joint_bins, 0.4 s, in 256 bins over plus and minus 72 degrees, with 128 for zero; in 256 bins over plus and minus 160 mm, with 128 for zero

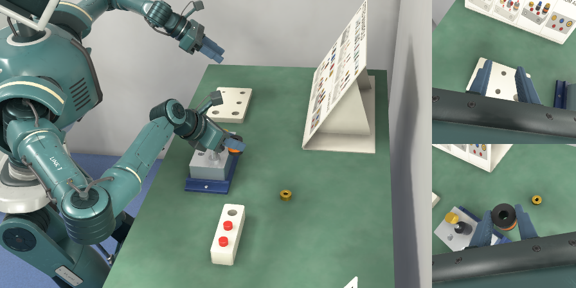R joints 76 61 -77 129 -129 57 48, 486 -147 1013, 67 37 -65, 48 -88 0, 35. L joints 75 79 -73 136 -132 63 59, 468 274 1030, 76 -8 -65, -11 -99 0, 38. Torso joints 387. Base. Camera 460 -1264 1799, -1 82 -58, 100 -4 -8

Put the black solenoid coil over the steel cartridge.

130 122 127 140 129 132 131 56 128 128 128 128 128 128 128 89 129 128 128 128
